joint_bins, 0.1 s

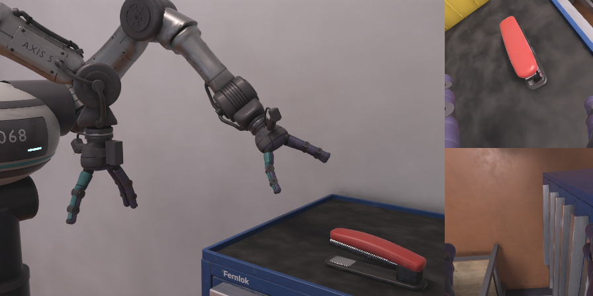R joints 134 -4 46 89 -34 -58 -33, 326 10 112, 0 0 -100, 0 100 0, 83, tips 0 -50 96, 8 49 97, -8 49 97. L joints 141 10 -12 97 115 -13 -71, 484 278 141, 77 0 -64, -38 -81 -45, 83, tips 0 51 95, 8 -50 98, -8 -49 97. Torso joints 407. Camera 872 -382 307, -63 76 -17, 77 64 0

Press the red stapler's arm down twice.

128 128 128 128 128 128 128 255 128 128 128 128 128 128 128 128 128 132 125 125 134 131 124 126 255 128 128 128 128 128 127 128 128 128 128
